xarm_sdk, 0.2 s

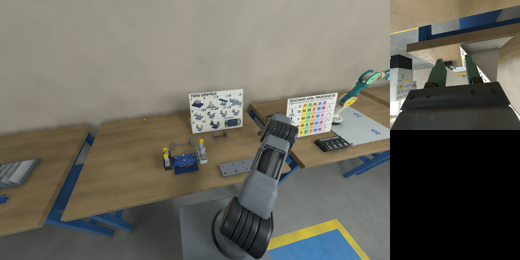R 505 -509 107, 2 -58 -81, 100 4 0, 41. Base. Head -10 46. Camera 19 152 763, 68 -12 -72, -17 -98 0
arm.set_servo_cartesian([505.3, -509.4, 107.3, 180.0, 35.6, 92.3])
arm.set_gripper_position(373)
base.move(0.0, 0.0, 0.0)
head.move(-10.0, 46.0)

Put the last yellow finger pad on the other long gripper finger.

arm.set_servo_cartesian([506.5, -508.6, 107.3, 180.0, 35.7, 92.3])
base.move(-0.1, 0.0, 4.1)
head.move(-9.9, 46.0)
